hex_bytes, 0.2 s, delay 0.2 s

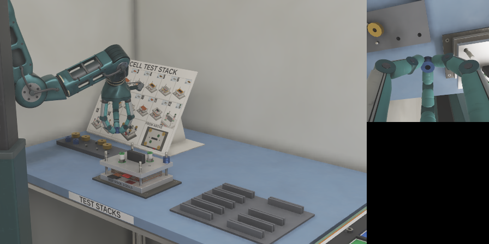R -205 526 1773, 0 100 1, 16 1 -99, 14, tips 0 -15 152, 13 8 152, -13 7 152. Base. Camera 641, 0 27 96, 100 0 0

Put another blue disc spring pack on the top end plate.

8AC918828800800800FFF800800800800800800800800800800800800
